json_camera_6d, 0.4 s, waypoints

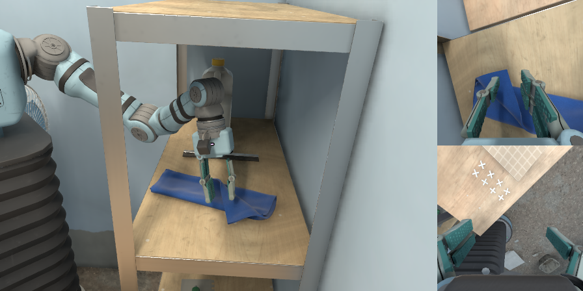R -403 270 325, -5 90 43, -73 26 -63, 120. L 4 108 748, 13 97 20, -96 8 26, 39. Camera 647, 4 -90 -43
{"right": {"position": [-0.403, 0.270, 0.325], "rotation": [0.681, 0.344, -0.646, -0.731, 0.264, -0.630], "gripper": 0.120}, "left": {"position": [0.004, 0.108, 0.748], "rotation": [-0.240, 0.232, -0.943, -0.962, 0.076, 0.264], "gripper": 0.039}}

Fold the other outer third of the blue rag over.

{"right": {"position": [-0.403, 0.270, 0.325], "rotation": [0.681, 0.345, -0.646, -0.731, 0.265, -0.629], "gripper": 0.120}, "left": {"position": [0.026, 0.127, 0.731], "rotation": [0.442, 0.270, -0.856, -0.893, 0.227, -0.389], "gripper": 0.039}}
